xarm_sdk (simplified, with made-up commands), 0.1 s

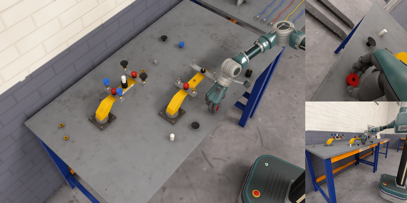R 517 68 875, 0 1 -100, 20 98 1, 24, tips 15 25 125, 24 64 126, 7 63 126, -10 40 66, -21 39 60. Base. Camera 361 972 2155, 29 -50 -82, -88 -48 -2
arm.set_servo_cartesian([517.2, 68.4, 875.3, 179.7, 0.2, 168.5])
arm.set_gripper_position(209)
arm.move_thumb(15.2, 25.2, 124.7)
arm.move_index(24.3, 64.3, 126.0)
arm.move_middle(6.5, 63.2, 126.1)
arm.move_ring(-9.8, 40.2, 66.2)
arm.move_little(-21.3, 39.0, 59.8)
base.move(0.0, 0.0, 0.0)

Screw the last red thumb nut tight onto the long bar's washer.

arm.set_servo_cartesian([517.8, 68.2, 875.3, 179.7, 0.1, 168.5])
arm.set_gripper_position(74)
arm.move_thumb(15.7, 33.2, 122.7)
arm.move_index(23.9, 61.9, 125.5)
arm.move_middle(6.5, 61.4, 124.0)
arm.move_ring(-9.8, 40.2, 63.7)
arm.move_little(-20.8, 39.1, 57.3)
